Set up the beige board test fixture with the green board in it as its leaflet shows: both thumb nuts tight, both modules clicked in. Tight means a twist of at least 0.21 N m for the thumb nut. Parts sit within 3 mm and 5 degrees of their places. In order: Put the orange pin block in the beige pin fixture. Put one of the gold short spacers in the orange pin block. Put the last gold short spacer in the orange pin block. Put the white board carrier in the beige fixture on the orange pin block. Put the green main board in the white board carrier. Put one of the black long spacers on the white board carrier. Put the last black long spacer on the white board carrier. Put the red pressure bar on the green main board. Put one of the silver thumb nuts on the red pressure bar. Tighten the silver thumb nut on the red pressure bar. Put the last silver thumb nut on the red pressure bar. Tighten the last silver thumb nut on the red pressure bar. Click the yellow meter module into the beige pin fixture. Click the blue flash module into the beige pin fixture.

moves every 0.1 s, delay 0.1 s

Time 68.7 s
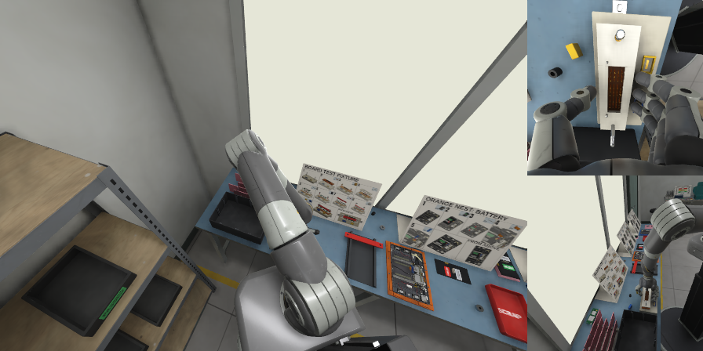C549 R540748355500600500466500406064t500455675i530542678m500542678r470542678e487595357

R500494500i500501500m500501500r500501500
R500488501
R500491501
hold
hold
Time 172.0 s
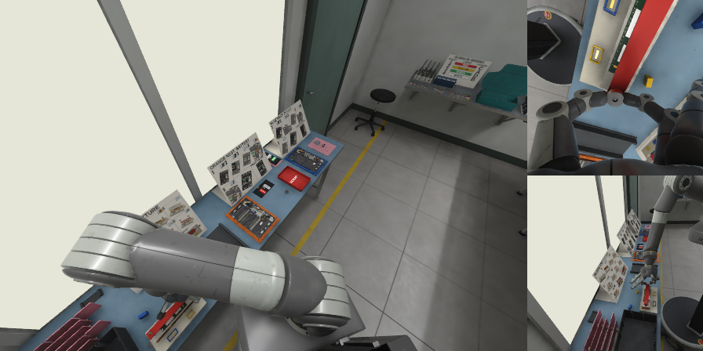C549 R417742290500600500406500533021t500476658i530623659m500521660r470620661e441577280

Rt500518490i500492506m500472483r500492506
Rt500517491i500492506m500472484r500492505
R500498500500504500500i500492505r500495503
R500498500500521500500i500492505
R500499500499540500500i500492505m500472483r500503498
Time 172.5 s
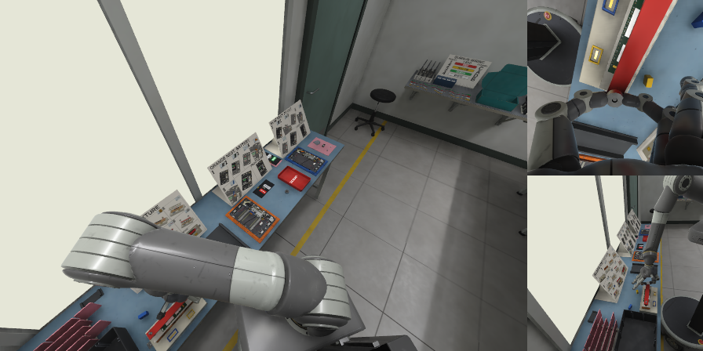C549 R417742290500600500406500535019t500477657i530610668m500519659r470606672e441577279

R500499500499548500500i500492505r500504497e498502482
R500499500500549500500
R500499500500549500500
R500499500500549500500
R500499500500549499500
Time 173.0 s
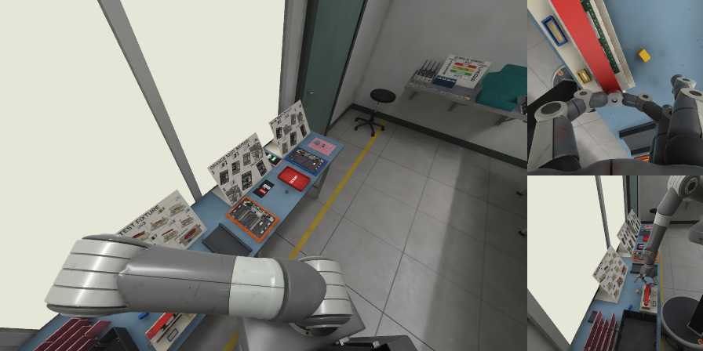C549 R417742290500600500468500595019t500477657i530600674m500519659r470602674e440579270

R500499500500549499500
R499499500500549500500
R499499500500549500500
R499499501500548500500
R499499501500548500500
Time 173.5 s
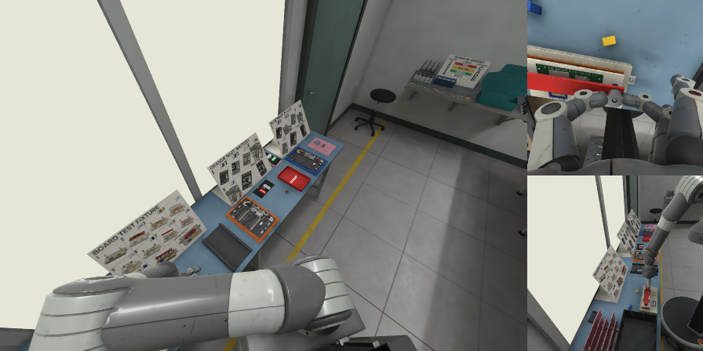C549 R417742290500600499560500580019t500477657i530600675m500519659r470602674e440583255

R499499501500549500500
R499498501500549500500
R500498501501549500500e503512477
R500499501500549499500
R500499501500549500500
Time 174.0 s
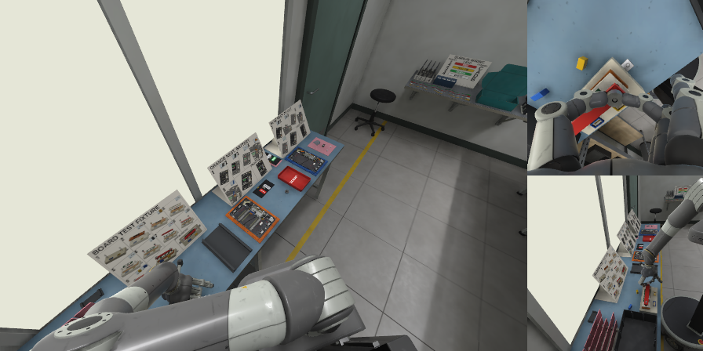C549 R417742290500600500600500496019t500477657i530600675m500519659r470602674e441589243

R500499502500549500500
R500498502500549499500e503512484
R500499502500545499500
R500499501501527500500
R501498502501509500500
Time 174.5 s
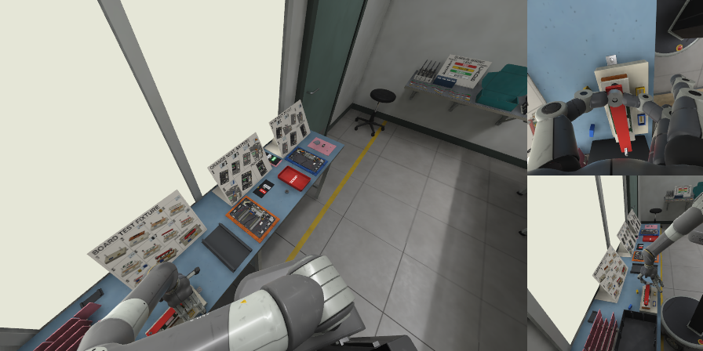C549 R417742290500600499556499417019t500477657i530600675m500520659r470602674e442595235

hold
hold
R500500500500500500500
hold
hold
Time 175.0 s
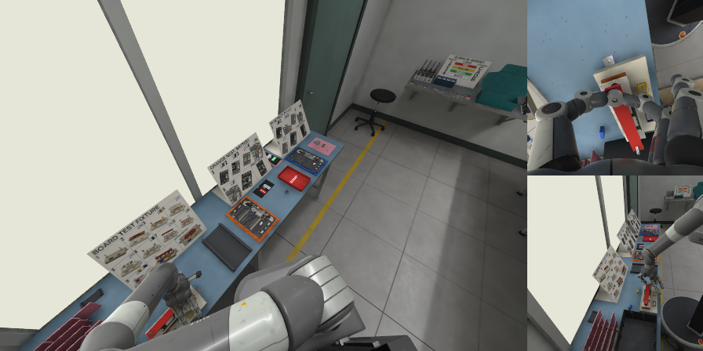C549 R416742290500600500547500412019t500477657i530600675m500520659r470602674e443596234

hold
R501499501500500500500t500514493i500499500m500476487r500506497
R501498502t500506497m500489495r500502499
R501499502500495499500t500499500i500501500m500499500r500499500
R501500502500486499500t500498500i500501500m500501500
R501500501501471500500t500497499m500501499r500498501
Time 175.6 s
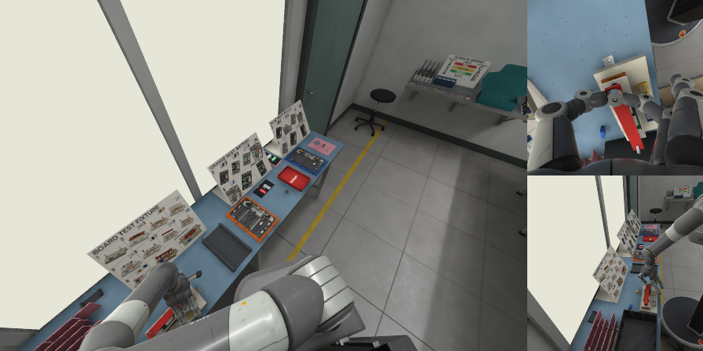C549 R416742290500600499549500413021t500477657i530599675m500521660r470604673e442595234

R501500501501457500500t500496500m500502499r500497502
R502500501500451500500t500491500i500510494m500508499r500507496e497491514
R501500501500451500500i500514491m500509500r500515490
R501500500500451500500t500496501i500514491r500516489
R500500500500451500500i500512491m500502500r500509494
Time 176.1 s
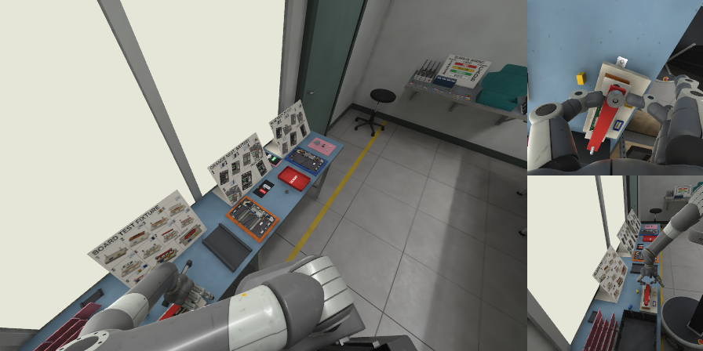C549 R417742290500600500596500472037t500469657i530608670m500529660r470608670e441591240

R500500501500452500500i500510492m500499500r500507494
R500499500500452500500i500508493r500507494
R501499500500452500500i500506495r500507494
R501500500500452500500r500505496
R500500500500452500500e499493522
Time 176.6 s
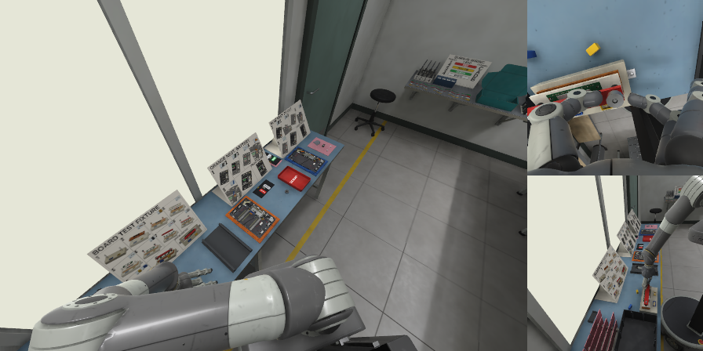C549 R417742290500600500579500562040t500468658i530623658m500530660r470622659e440584252

R500500500500452500500
R501500500500452500500
R501500500500452500500
R500499500500452499500
R500499500500452499500
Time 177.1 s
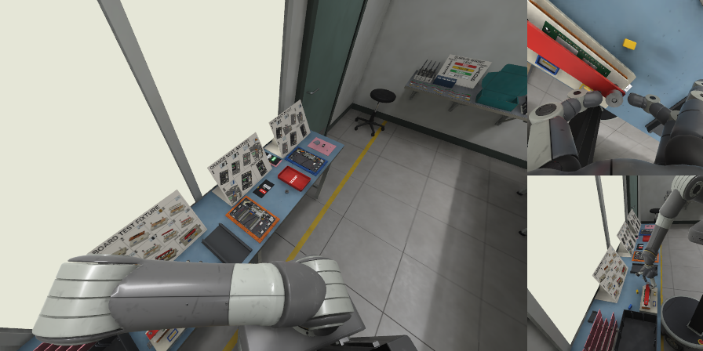C549 R417742290500600500495500600039t500468658i530625657m500530660r470624658e440580266

R501500500499452500500
R501500501499452500500
R500500501500453500500
R500500500500456500500
R500500500500473500500
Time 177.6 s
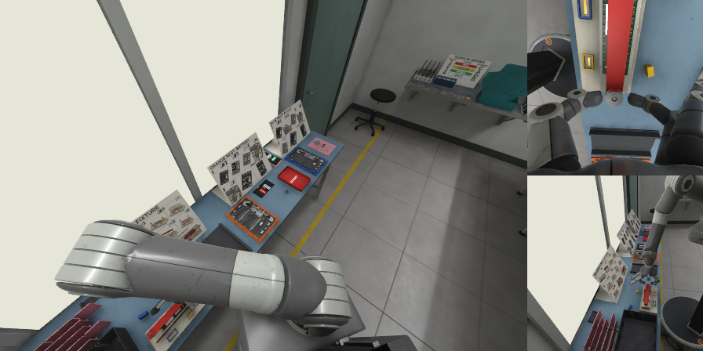C549 R417742290500600500416500554039t500468658i530625657m500530660r470624658e441578277

R500499500
hold
Rt500504500m500496500
Rt500512500m500488500
Rm500488500
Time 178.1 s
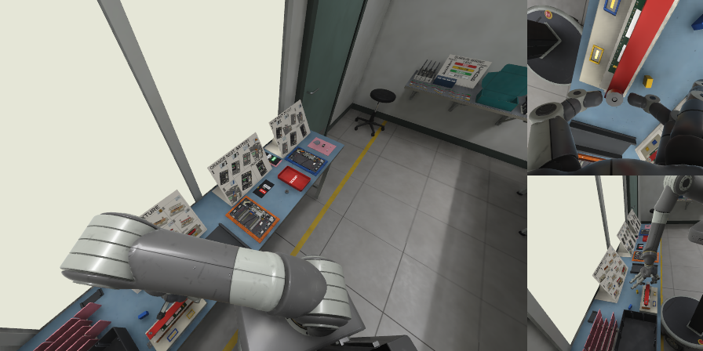C549 R416742290500600500405500532038t500469658i530625657m500529660r470624658e441577279

Rt500510500m500494500
Rt500500497i500499501m500495496r500499500
Rt500507494i500496504m500483490r500496503
Rt500513490i500492507m500473482r500493505
Rt500515491i500491507m500475484r500494505
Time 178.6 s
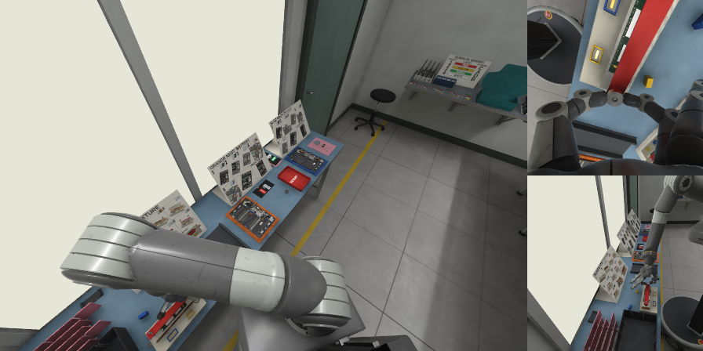C549 R416742290500600500405500533022t500476657i530623658m500520659r470619662e441578279

Rt500518491i500492506m500472484r500495503
Ri500492506r500497502
R501499500500503500500i500492505r500497502
R501499500500521500500i500492505r500493504
R501499500500541500500i500494504r500495503
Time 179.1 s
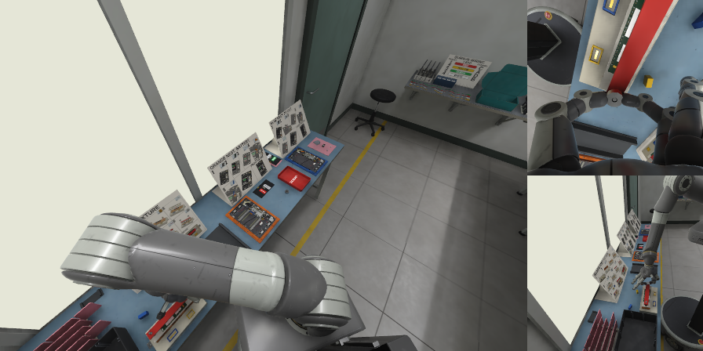C549 R417742290500600500406500534019t500477657i530610669m500519659r470610669e441578279

R500499500500548500500i500493504r500496502e498503481
R500499500500549500500i500495503r500495502
R500499500500549500500
R500499500500549500500i500498501r500495503
R500499500500549500500r500494503
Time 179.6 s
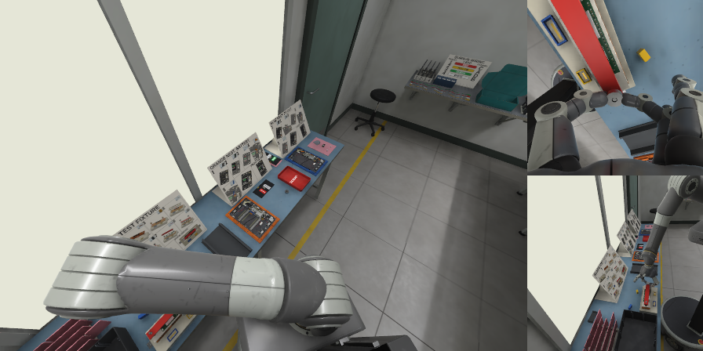C549 R417742290500600500468500595019t500477657i530601674m500519659r470601674e440579270

R499499500500549500500
R499499500500549500500i500499500r500498501
R499499500500548500500i500499500r500499500e501510471
R499499501500548500500i500498500m500472483r500499500
R499499501500549500500i500497501
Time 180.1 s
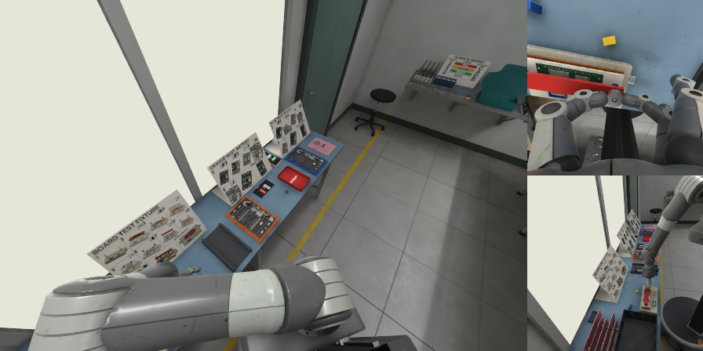C549 R417742290500600499560500580019t500477657i530599675m500519659r470596676e440583255

R499500501500549500500i500496501
R499499501500549500500
R499499501500548499500e502512478
R500499501500549499500
R500499502501549500500
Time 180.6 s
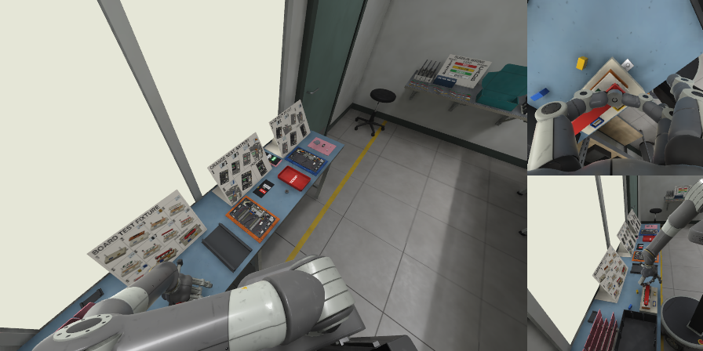C549 R417742290500600499600500497019t500477657i530594676m500520659r470595676e441589243

R500499502501549500500
R500499502500549500500
R500499502500545500500e503511486
R501499502500527500500
hold
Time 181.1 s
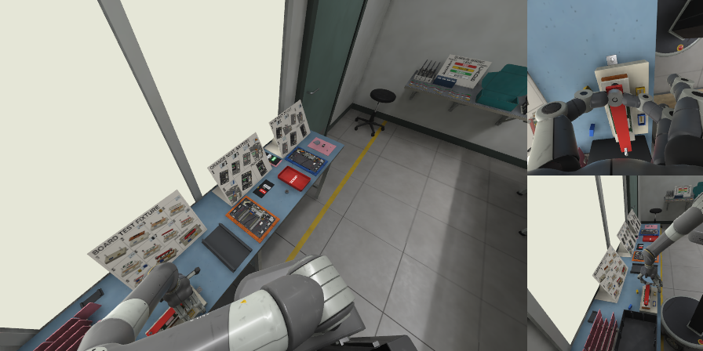C549 R416742290500600500556500417019t500477657i530594676m500520659r470595676e442595234

R501499502500501499500
hold
hold
R501499502500500500500t500512493m500478488
R501499502500501500500t500504498m500492497
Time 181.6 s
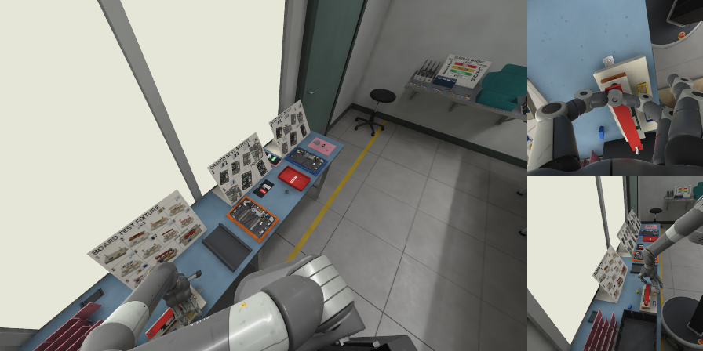C549 R416742290500600500548500413019t500477657i530594676m500520659r470595676e443596234

R501500502501496500500t500499500m500500501
R501500501501487500500t500498500m500501500
R501500501500471500500t500497500m500502500
R502501501500457499500t500496500m500503499e494483528
R501501501500452500500t500490501i500513493m500508499r500514492
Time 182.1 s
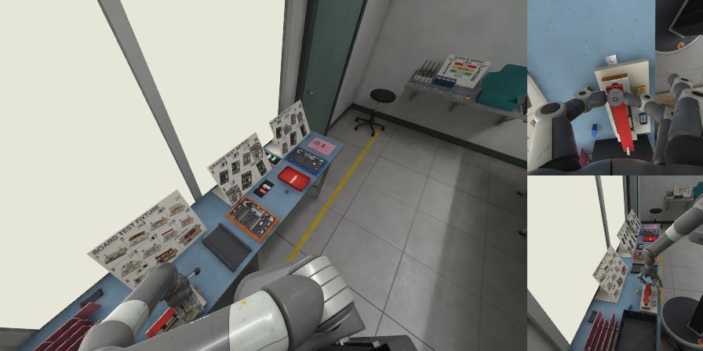C549 R416742290500600500566500425025t500475657i530594676m500523660r470595676e442594236

R500499501500451500500i500517491m500509500r500520489
R501499500500451500500t500495500i500521488m500506500r500520488
R500500499500451500500t500499500i500514491m500501500r500516489
R500500500500452500500t500501500i500511492r500511492
R500500500500452500500i500508493r500507494e499491521
